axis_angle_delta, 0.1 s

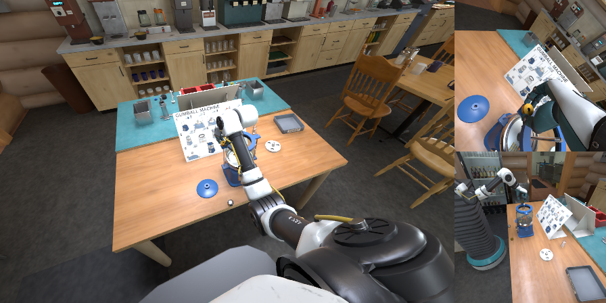R 564 -251 291, 0 -1 -100, 97 25 0, 18, tips 16 30 124, 24 63 125, 6 63 124, -10 41 57, -21 41 51. Base. Head -25 48. Camera 62 -37 839, 61 -28 -74, -42 -91 0

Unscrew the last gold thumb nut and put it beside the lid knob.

position: 0.0 0.0 -0.1; rotation: 0.02 0.01 1.00 31.0; gripper: 0.3; thumb: -0.1 1.8 -0.6; index: -0.1 -0.7 -0.2; middle: 0.0 -0.7 -0.2; ring: 0.0 0.0 0.0; little: 0.0 0.1 -0.1
base: 0.0 0.0 0.0
head: 0.1 0.1
